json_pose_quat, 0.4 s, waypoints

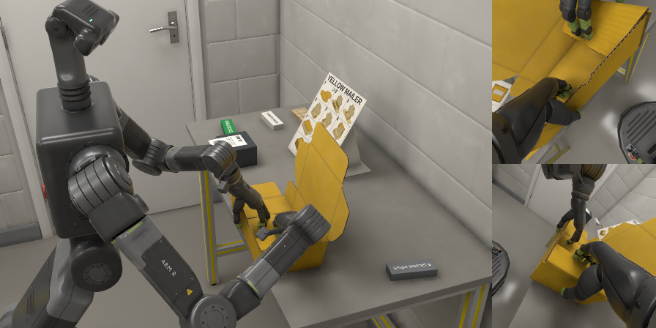R 428 -117 874, 2 22 -98, 6 97 22, 70, tips 15 5 124, 21 89 125, 4 91 124, -12 89 122, -27 90 109. L 372 59 828, -22 6 -97, -93 29 23, 46, tips 15 -37 125, 19 -100 125, 2 -96 124, -12 -98 121, -27 -95 107. Base. Camera 20 -1186 1802, 24 82 -51, 95 -30 -3
{"right": {"position": [0.428, -0.117, 0.874], "rotation": [0.005, 0.030, 0.994, 0.109], "gripper": 0.070, "thumb": [0.015, 0.005, 0.124], "index": [0.021, 0.089, 0.125], "middle": [0.004, 0.091, 0.124], "ring": [-0.012, 0.089, 0.122], "little": [-0.027, 0.090, 0.109]}, "left": {"position": [0.372, 0.059, 0.828], "rotation": [0.070, 0.588, -0.801, -0.091], "gripper": 0.046, "thumb": [0.015, -0.037, 0.125], "index": [0.019, -0.100, 0.125], "middle": [0.002, -0.096, 0.124], "ring": [-0.012, -0.098, 0.121], "little": [-0.027, -0.095, 0.107]}, "base": [0.000, 0.000, 0.000]}

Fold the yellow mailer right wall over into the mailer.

{"right": {"position": [0.427, -0.118, 0.865], "rotation": [0.001, 0.032, 0.995, 0.093], "gripper": 0.065, "index": [0.021, 0.088, 0.125], "middle": [0.003, 0.083, 0.127], "ring": [-0.012, 0.090, 0.122], "little": [-0.028, 0.091, 0.109]}, "left": {"position": [0.369, 0.062, 0.837], "rotation": [0.082, 0.586, -0.799, -0.111], "gripper": 0.047, "thumb": [0.015, -0.038, 0.124], "index": [0.019, -0.101, 0.125], "middle": [0.002, -0.098, 0.124], "ring": [-0.012, -0.100, 0.121], "little": [-0.028, -0.096, 0.106]}}
